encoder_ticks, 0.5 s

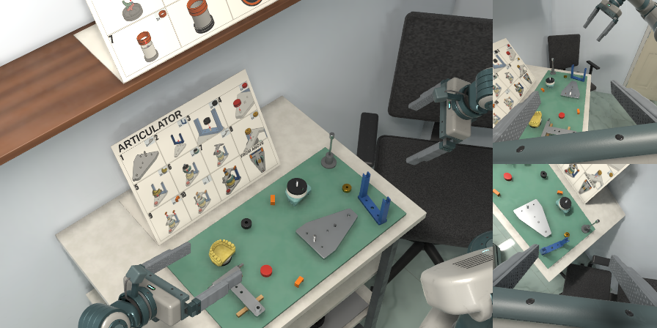R joints 68 112 -38 138 -79 77 1, 376 -494 329, 53 -1 -85, 45 -84 29, 128. L joints 55 33 -24 109 -66 81 -17, 537 64 348, -13 -94 -33, -97 5 23, 128. Torso joints 711. Camera 38 586 1522, 39 -51 -77, -81 -59 -2
2817,3318,1618,3616,1151,2926,2059,128,2677,2419,1778,3285,1299,2967,1856,128,711

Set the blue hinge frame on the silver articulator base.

2815,3285,1368,3490,1248,2793,1676,128,2677,2419,1778,3285,1298,2967,1856,128,711
